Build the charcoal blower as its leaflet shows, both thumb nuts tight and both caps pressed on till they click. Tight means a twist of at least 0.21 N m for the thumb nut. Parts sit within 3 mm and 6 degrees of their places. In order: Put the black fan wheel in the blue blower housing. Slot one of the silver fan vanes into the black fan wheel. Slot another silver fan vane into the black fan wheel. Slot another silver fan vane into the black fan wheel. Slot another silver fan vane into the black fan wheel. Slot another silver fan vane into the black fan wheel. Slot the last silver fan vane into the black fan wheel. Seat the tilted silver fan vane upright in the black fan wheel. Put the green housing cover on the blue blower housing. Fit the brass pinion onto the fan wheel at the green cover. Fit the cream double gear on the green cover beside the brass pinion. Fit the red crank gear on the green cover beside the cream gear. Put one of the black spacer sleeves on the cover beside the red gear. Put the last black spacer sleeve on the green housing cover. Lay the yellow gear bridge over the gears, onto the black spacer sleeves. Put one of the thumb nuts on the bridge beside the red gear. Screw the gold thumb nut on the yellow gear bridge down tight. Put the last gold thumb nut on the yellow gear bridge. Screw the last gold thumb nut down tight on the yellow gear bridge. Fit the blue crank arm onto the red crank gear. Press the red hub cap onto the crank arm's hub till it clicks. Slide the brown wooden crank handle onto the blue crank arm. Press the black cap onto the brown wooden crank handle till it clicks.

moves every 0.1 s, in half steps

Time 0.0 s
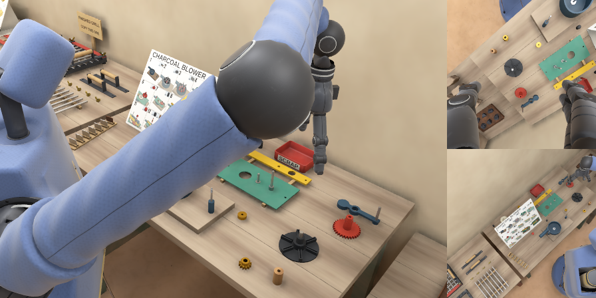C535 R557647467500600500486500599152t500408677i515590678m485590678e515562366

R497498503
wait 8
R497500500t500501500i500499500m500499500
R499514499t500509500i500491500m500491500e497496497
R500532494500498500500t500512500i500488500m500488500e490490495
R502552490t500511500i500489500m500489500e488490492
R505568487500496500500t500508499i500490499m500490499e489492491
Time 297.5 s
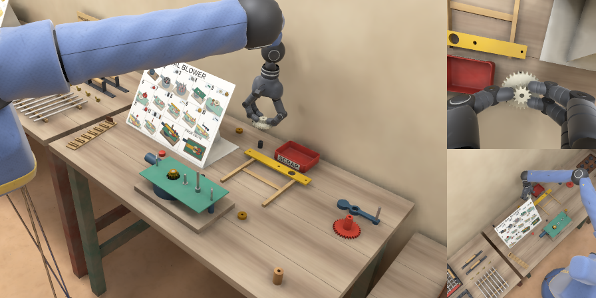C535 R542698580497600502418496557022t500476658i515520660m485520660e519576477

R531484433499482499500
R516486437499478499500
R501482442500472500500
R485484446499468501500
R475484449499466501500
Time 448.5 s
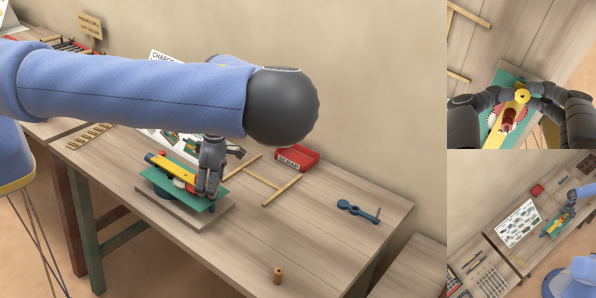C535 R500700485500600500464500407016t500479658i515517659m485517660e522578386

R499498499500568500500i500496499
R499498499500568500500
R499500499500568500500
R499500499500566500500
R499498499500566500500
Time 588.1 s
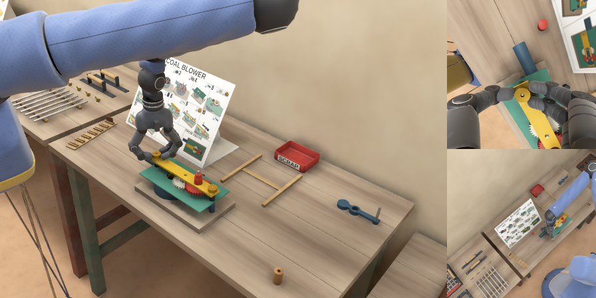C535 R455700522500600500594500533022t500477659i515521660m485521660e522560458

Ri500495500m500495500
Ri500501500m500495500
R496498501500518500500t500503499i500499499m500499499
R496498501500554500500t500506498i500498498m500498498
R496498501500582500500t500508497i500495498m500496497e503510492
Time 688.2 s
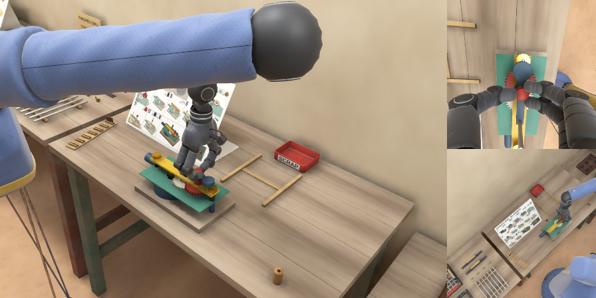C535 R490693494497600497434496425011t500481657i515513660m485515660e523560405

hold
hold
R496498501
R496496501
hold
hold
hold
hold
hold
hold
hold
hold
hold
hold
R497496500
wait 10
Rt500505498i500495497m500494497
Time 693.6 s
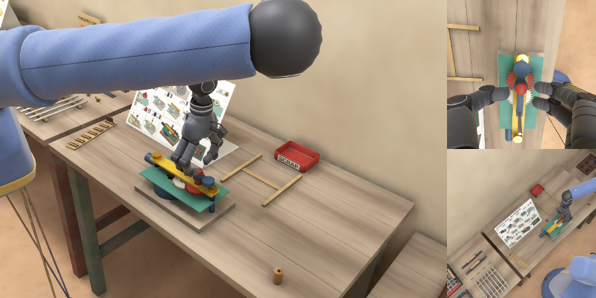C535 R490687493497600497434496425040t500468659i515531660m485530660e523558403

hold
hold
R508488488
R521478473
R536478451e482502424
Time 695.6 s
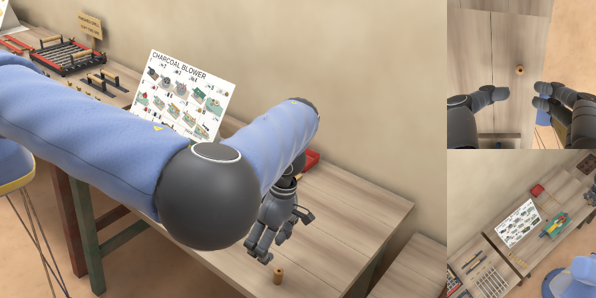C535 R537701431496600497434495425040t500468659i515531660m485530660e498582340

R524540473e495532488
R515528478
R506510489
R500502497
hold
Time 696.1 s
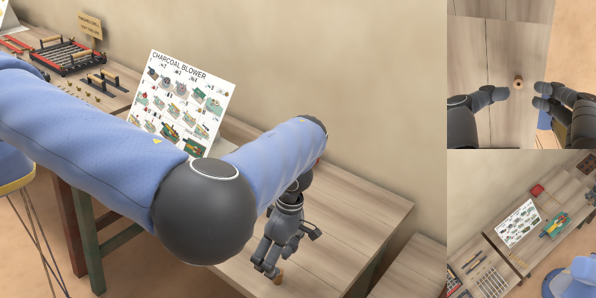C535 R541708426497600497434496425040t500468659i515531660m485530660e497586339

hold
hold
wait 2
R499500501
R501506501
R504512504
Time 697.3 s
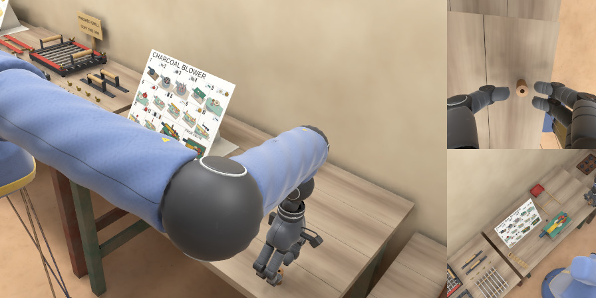C535 R543715427497600496434495425040t500468659i515531660m485530660e499587341

R497520503
R497520503
R497518500
R497514500
R497510500
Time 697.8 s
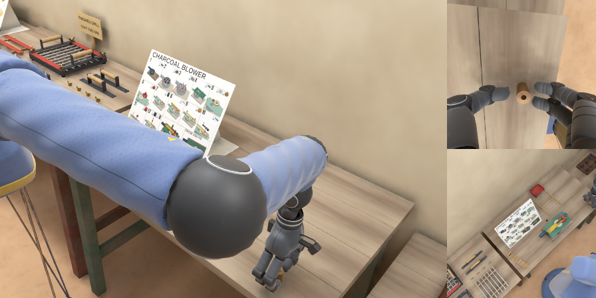C535 R543720427497600496434496425040t500468659i515531660m485530660e501588343

R497506500
hold
R497498500
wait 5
R496496498t500506500i500495500m500495500
hold
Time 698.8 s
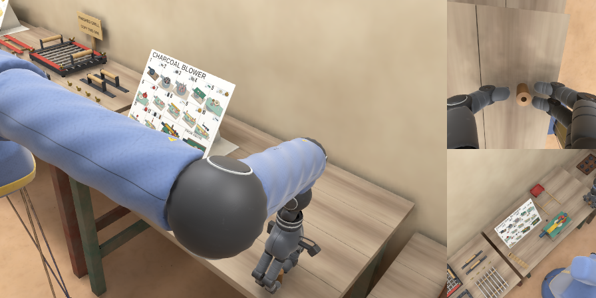C535 R543721427497600497434496425038t500469659i515530660m485529660e501588343

R496496498i500495500
Ri500495500m500495500
Rt500502500i500495500m500495500
Rt500502500i500495500
Rt500503500i500495500m500495500
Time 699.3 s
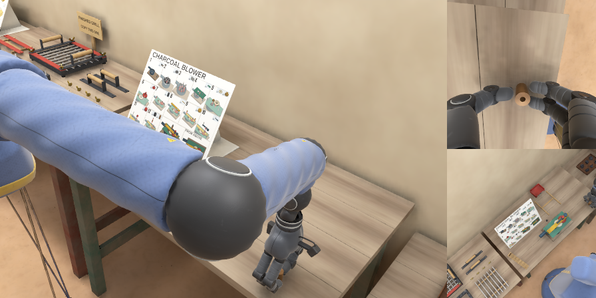C535 R543721426497600497434496425025t500475659i515523660m485522660e500588343

Rt500503500i500495500m500495500
Rt500504500i500495500
Rt500504500i500495500m500495500
Rt500504500i500495500m500495501
Rt500499500i500495500
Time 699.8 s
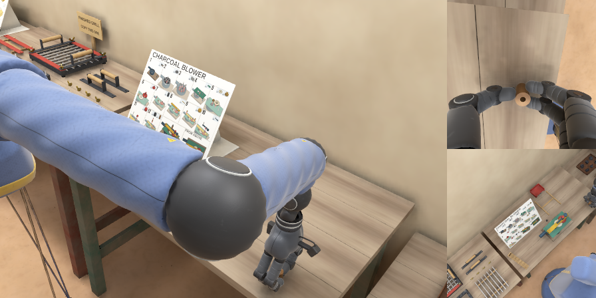C535 R543721426497600497434496425013t500480659i515515660m485516660e500588343

Rt500501499i500499499m500499499
Rt500504497i500498498m500498497
Rt500508496i500497497m500497497
Ri500496497m500495497
Rt500507497i500494497m500494497
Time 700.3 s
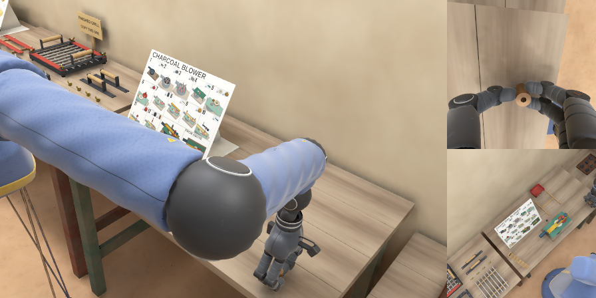C535 R543721427497600497434496425011t500481658i515514660m485515660e500588343

hold
Ri500494498
hold
hold
R497494500t500504498i500496498m500495498
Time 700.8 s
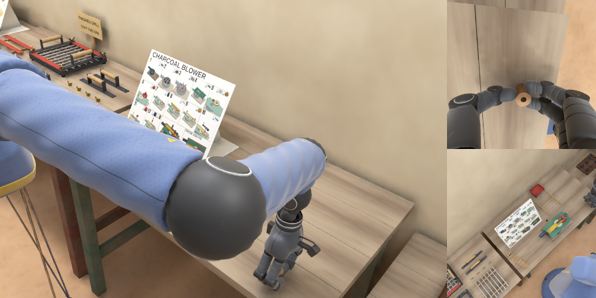C535 R543721427497600497434496425011t500481658i515514660m485515660e500588343

R497488500
R499482501
R499478501t500504499
R499478501
R497478500
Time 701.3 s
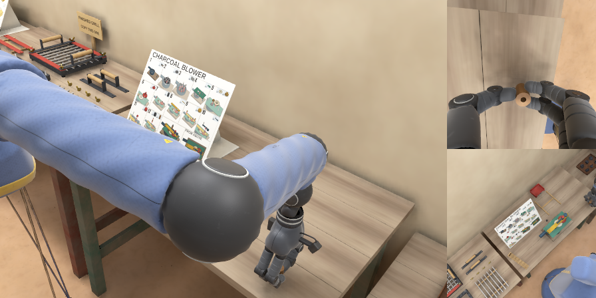C535 R543718426498600497434496425011t500481658i515514660m485515660e500588342

R497478500
R496480501
R497484500
R497488500
hold
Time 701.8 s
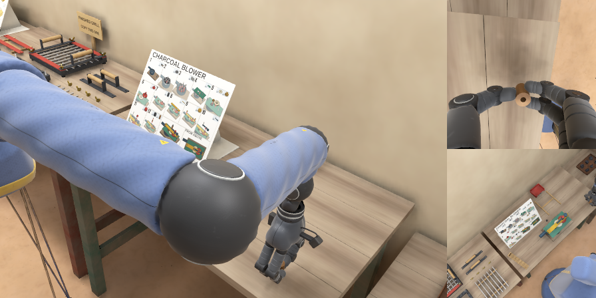C535 R543714426498600497434496425011t500481658i515514660m485515660e499588341

hold
hold
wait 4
R496478504
R492456510
R489432518
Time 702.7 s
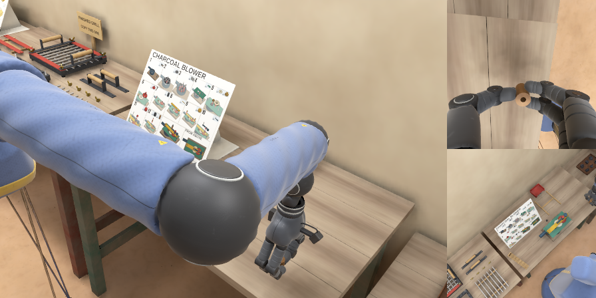C535 R543710427498600497434496425011t500481658i515514660m485515660e498587340

R485416522m500495497
R480408529t500505498i500495498m500494497
R474412537499500501500t500506497i500495497
R465430545i500494497m500493496e516468523
R459446551497500503500e523456534
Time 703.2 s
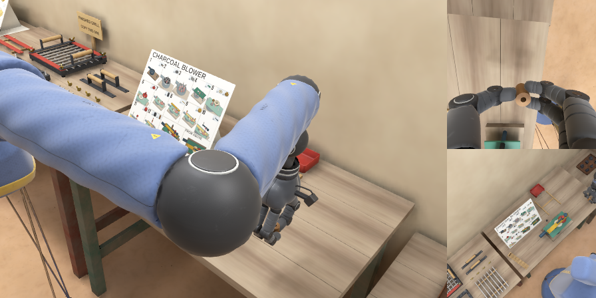C535 R538690434498600497434496425011t500481658i515514660m485515660e499583341

R454454556e525454539
R446454566e528454548
R439456572497500503500e531448555
R436456575e533450562
R437454576497500503500e531454564
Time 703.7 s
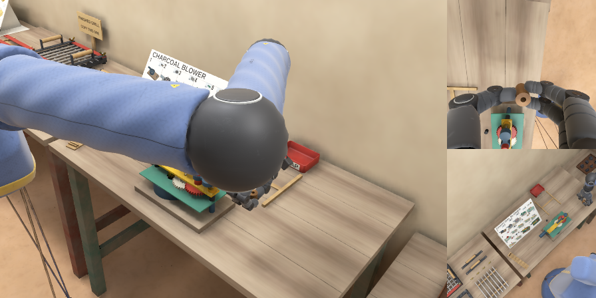C535 R524678452497600494434494425011t500481658i515514660m485515660e507570355

R437452576e528458564
R436454575499500501500e527458568
R433462575e523438576
R433474578e520438582
R433484580500500503500e522454586
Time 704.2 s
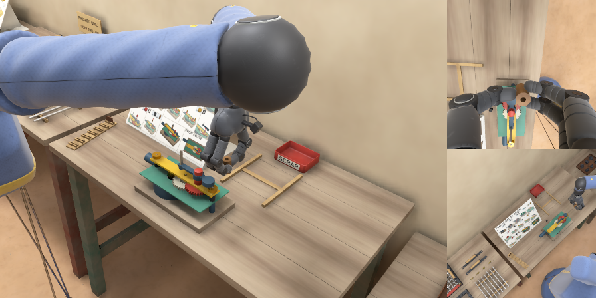C535 R507668472497600493434493425011t500481658i515514660m485515660e514554375

R430494580e521472589
R430498580e521478589
R430500578e520482590
R430502578e517486593
R432506573e513492588
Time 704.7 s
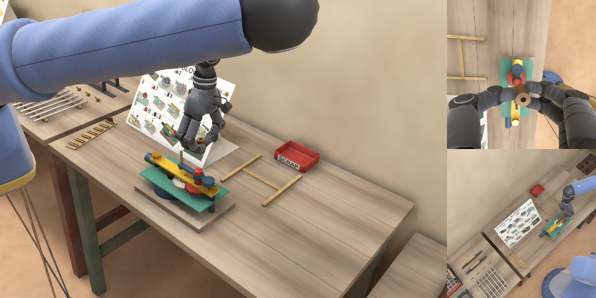C535 R490668492496600492434492425011t500481658i515514660m485515660e519546402

R438506565e509498581
R447506554e508500565
R457508539
R472506526
R487500512
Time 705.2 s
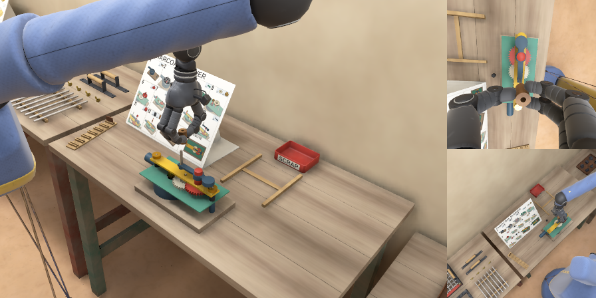C535 R478671505496600492434492425011t500481658i515514660m485515660e521544420

hold
hold
hold
R496498501
hold
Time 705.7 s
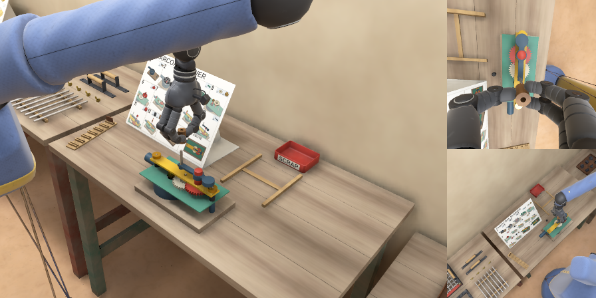C535 R477671505496600493434492425011t500481658i515514660m485515660e521544420

hold
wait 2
R497500500
R497504500
R497510500
R494512500
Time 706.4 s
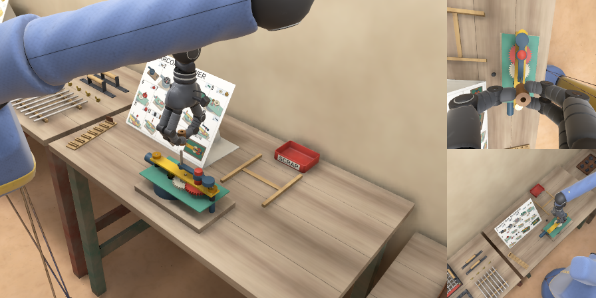C535 R477672505496600493434492425011t500481658i515514660m485515660e521545421

R494514500
R494514500499500501500
R496514498
R496512498t500505499m500493496
R496508498
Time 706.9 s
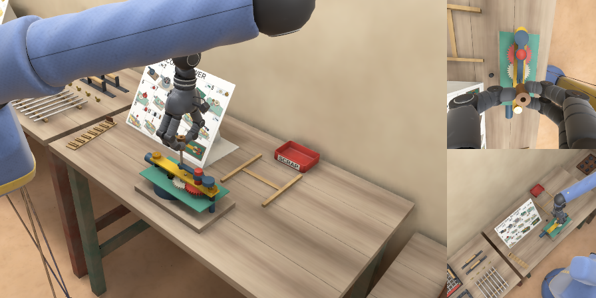C535 R477677505495600492434491425011t500481658i515513660m485515660e522548422

R496504501501500501500
hold
R497498500
hold
hold
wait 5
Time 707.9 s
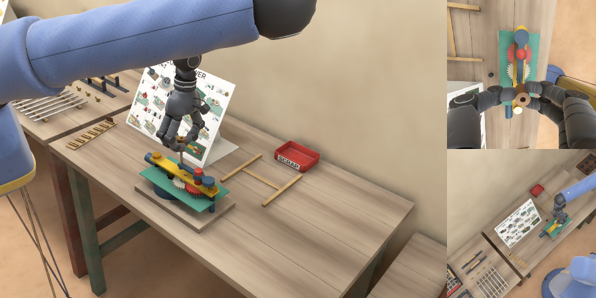C535 R477677505494600493434490425011t500481659i515513660m485515660e522549421

R497498500501500499500
R496498498503500497500
hold
hold
R496500501
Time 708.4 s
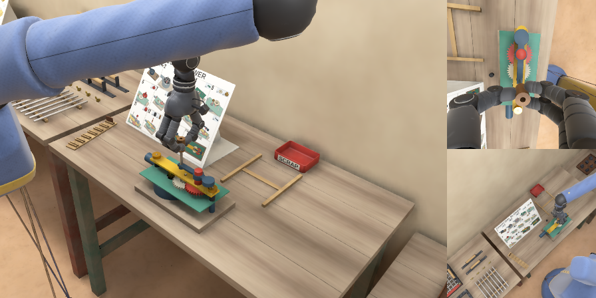C535 R477677505495600494434492425011t500481659i515513660m485515660e522549420

hold
R497502500
hold
R497502500
hold
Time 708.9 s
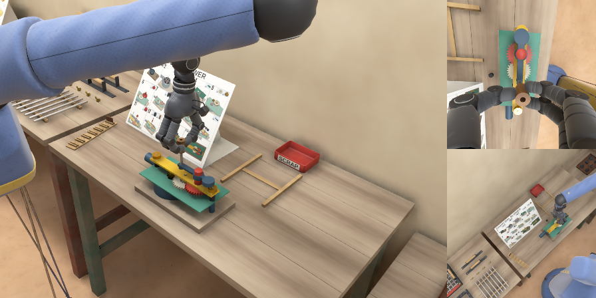C535 R477678505495600494434492425011t500481659i515513660m485515660e523550421

R497502500
R497502500
R496502501
R496502501
R497504500
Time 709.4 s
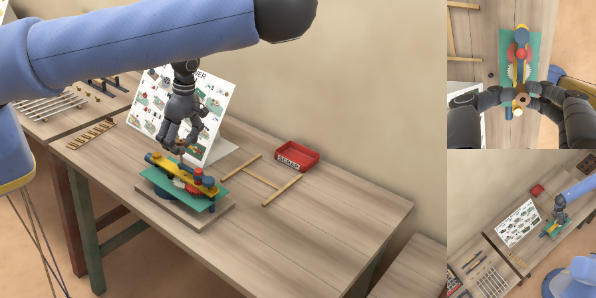C535 R477680505495600494434492425011t500481659i515513660m485515660e523551421

R497506500e500502500
R497506500e500502500
R497506500e501506499
R497508500e502512496
R497508500
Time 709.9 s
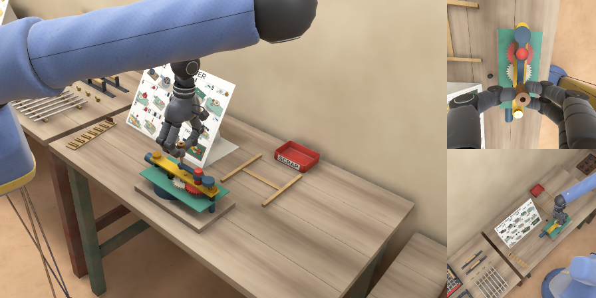C535 R477682505495600494434492425011t500481659i515513660m485515660e523551422

R497508500
R497506500
R496508498
R496508498
R497508500
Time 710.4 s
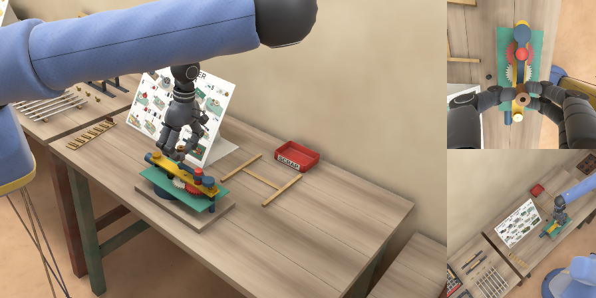C535 R477685505495600494434492425011t500481659i515513660m485515660e523553422

R496506501
R496506501
R496506501
R497508500
R497508500
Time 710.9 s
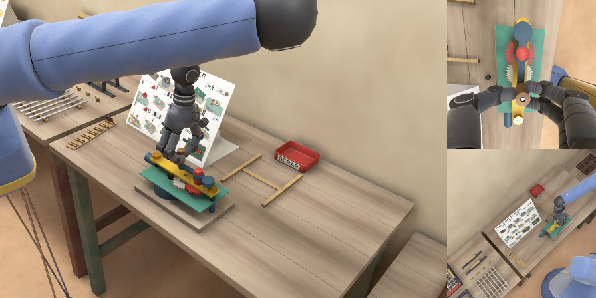C535 R477688505495600494434492425011t500481659i515513660m485515660e524555423

R497508500t500503499i500496498m500494496
R497508500
R497506500
R497504500
R497502500
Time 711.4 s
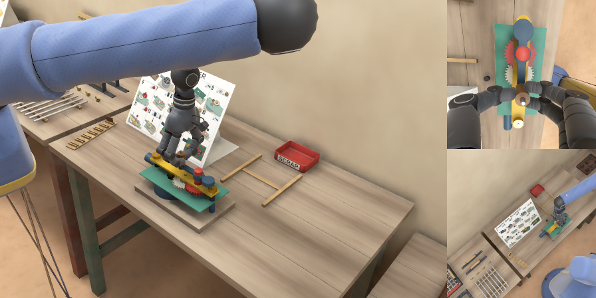C535 R477690505495600494434492425011t500480659i515513660m485515660e524557424

R497502500
R497502500
R497502500
R499502501
R499504501t500505499
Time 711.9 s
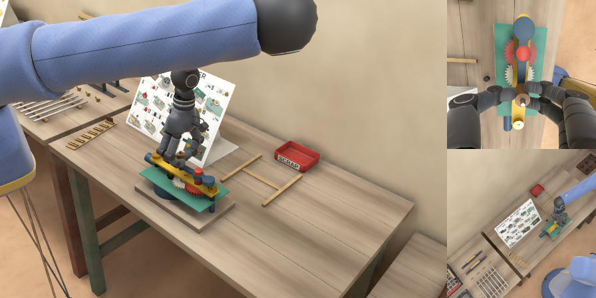C535 R477691505495600494434492425011t500480659i515513660m485514659e525557424

Rt500505498m500494496
R497496500t500506498i500495498m500493496
hold
hold
Ri500495497
hold
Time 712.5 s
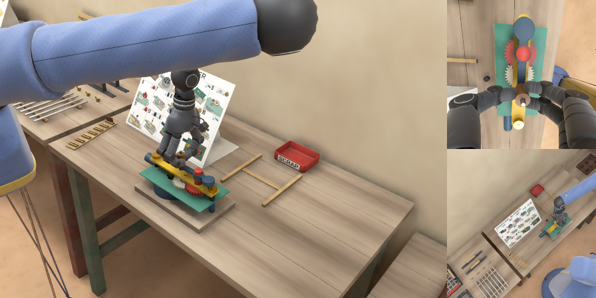C535 R477690505495600494434492425011t500481659i515513660m485514659e525557424

hold
Rt500503499i500497499m500496498
Rt500501500i500499500m500499500
Rt500499500i500501500m500501500
Rt500497500i500503500m500503500
Rt500496500i500504500m500504500
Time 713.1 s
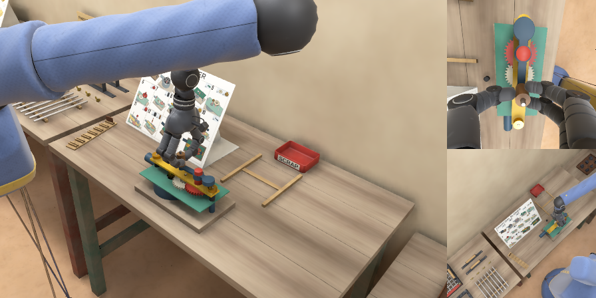C535 R477691505495600494434492425015t500478659i515515660m485516659e525557424

Rt500492501i500510500m500508500
Rt500491500i500513500m500512500
Rt500494500
Rm500506500
hold
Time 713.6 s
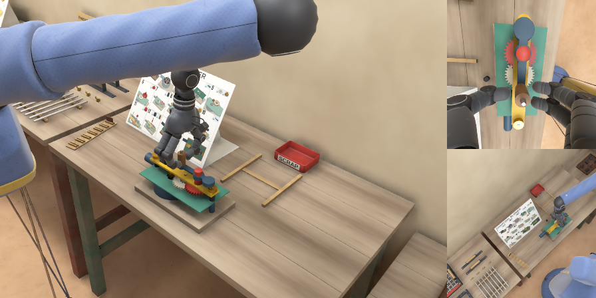C535 R477691505495600494434492425036t500470659i515529660m485528660e525558424

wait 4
R497496500
R497490500
R497482500
R497474500
R497468500
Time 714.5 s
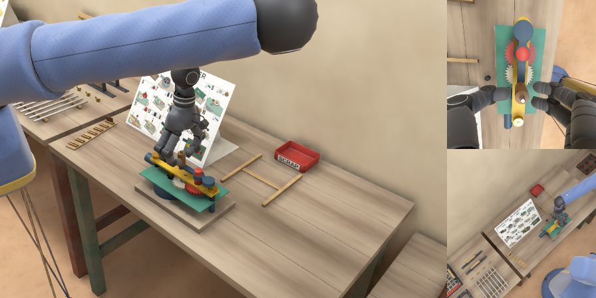C535 R477688505495600494434492425036t500470659i515529660m485528660e524556423

R496466501
R496468501499500499500
R497472500
R499476501
R499482501
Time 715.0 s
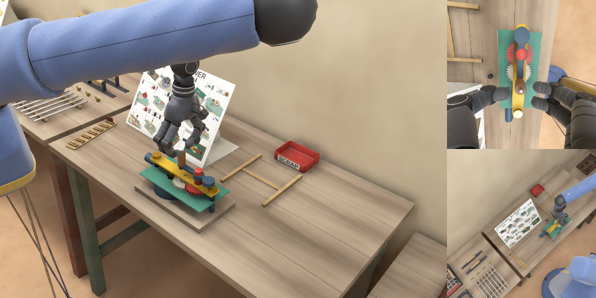C535 R477680505496600494434492425036t500470659i515529660m485528660e523552421

R497488500
hold
hold
hold
R500496506501506499500e499498496
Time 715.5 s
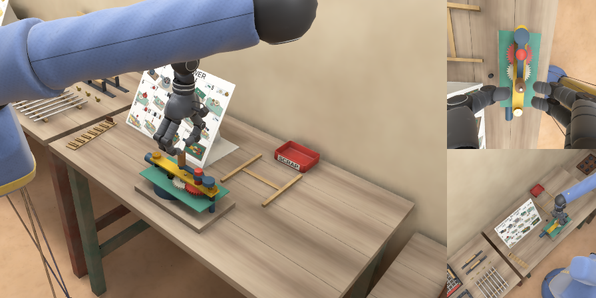C535 R477679505496600494434492425036t500470659i515529660m485529660e523551421

R501494510501514499500
R506492516501524499500
R509490519503532497500
R513492523503536497500
R513496526503536497500
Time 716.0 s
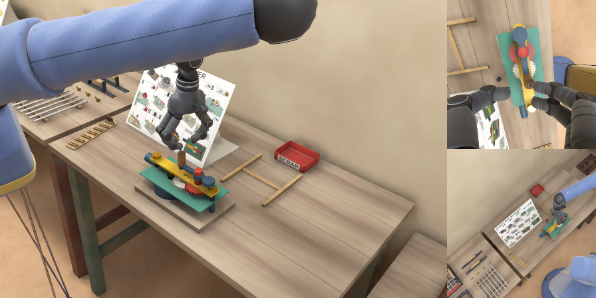C535 R480678510496600497417495445036t500470659i515529660m485529660e523551421

R512500525501536499500e503506503
R509502522501538499500e503506503
R509502519501538499500e501510501
R509504519501538499500e503514500
R509506519500536500500e503514503
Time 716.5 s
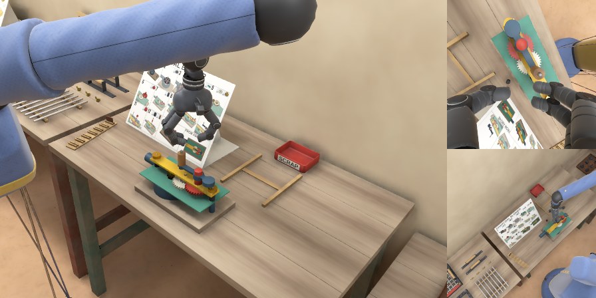C535 R483679515496600499403496476036t500470659i515529660m485529660e523552423

R510506520500536500500e504514507
R512508522500538500500e504516507
R512508522501538499500
R509510519501538499500
R509508519501538499500
